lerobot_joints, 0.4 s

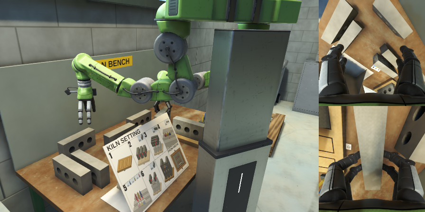R joints -19 31 24 35 36 -110 10, 603 -20 104, -1 0 -100, 71 71 -1, 43, tips 19 -29 146, 18 30 146, -18 30 146, -18 -29 146. L joints 49 -20 90 45 118 151 -127, 353 504 260, 0 0 -100, 96 -28 0, 126, tips 18 74 147, 18 -74 147, -18 -74 147, -18 74 147. Torso joints 759. Base. Camera -662 583 681, 85 -39 -35, -40 -91 3
{"right_j1.pos": -18.8, "right_j2.pos": 31.0, "right_j3.pos": 24.4, "right_j4.pos": 34.6, "right_j5.pos": 35.7, "right_j6.pos": -110.1, "right_j7.pos": 9.5, "right_grip.pos": 34, "right_thumb_x.pos": 18.5, "right_thumb_y.pos": -29.1, "right_thumb_z.pos": 146.0, "right_index_x.pos": 18.4, "right_index_y.pos": 29.9, "right_index_z.pos": 145.8, "right_middle_x.pos": -18.4, "right_middle_y.pos": 29.9, "right_middle_z.pos": 146.0, "right_ring_x.pos": -18.4, "right_ring_y.pos": -29.2, "right_ring_z.pos": 145.9, "left_j1.pos": 48.9, "left_j2.pos": -20.1, "left_j3.pos": 89.6, "left_j4.pos": 44.6, "left_j5.pos": 117.8, "left_j6.pos": 150.7, "left_j7.pos": -127.4, "left_grip.pos": 100, "left_thumb_x.pos": 18.4, "left_thumb_y.pos": 74.0, "left_thumb_z.pos": 146.6, "left_index_x.pos": 18.4, "left_index_y.pos": -74.1, "left_index_z.pos": 146.5, "left_middle_x.pos": -18.4, "left_middle_y.pos": -74.1, "left_middle_z.pos": 146.5, "left_ring_x.pos": -18.4, "left_ring_y.pos": 74.1, "left_ring_z.pos": 146.5, "t1.pos": 759.3, "forward.pos": 0.0, "left.pos": 0.0, "turn_left.pos": 0.0}

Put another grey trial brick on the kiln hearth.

{"right_j1.pos": -18.8, "right_j2.pos": 28.4, "right_j3.pos": 32.3, "right_j4.pos": 36.4, "right_j5.pos": 41.1, "right_j6.pos": -120.1, "right_j7.pos": 15.0, "right_grip.pos": 22, "right_thumb_x.pos": 18.5, "right_thumb_y.pos": 3.9, "right_thumb_z.pos": 131.5, "right_index_x.pos": 18.4, "right_index_y.pos": -17.5, "right_index_z.pos": 121.2, "right_middle_x.pos": -18.4, "right_middle_y.pos": -17.5, "right_middle_z.pos": 121.4, "right_ring_x.pos": -18.4, "right_ring_y.pos": 15.9, "right_ring_z.pos": 122.9, "left_j1.pos": 49.0, "left_j2.pos": -20.2, "left_j3.pos": 89.6, "left_j4.pos": 44.6, "left_j5.pos": 117.9, "left_j6.pos": 150.7, "left_j7.pos": -127.5, "left_grip.pos": 100, "left_thumb_x.pos": 18.4, "left_thumb_y.pos": 74.0, "left_thumb_z.pos": 146.6, "left_index_x.pos": 18.4, "left_index_y.pos": -74.1, "left_index_z.pos": 146.5, "left_middle_x.pos": -18.4, "left_middle_y.pos": -74.1, "left_middle_z.pos": 146.5, "left_ring_x.pos": -18.4, "left_ring_y.pos": 74.1, "left_ring_z.pos": 146.5, "t1.pos": 759.5, "forward.pos": 0.0, "left.pos": 0.0, "turn_left.pos": 0.0}
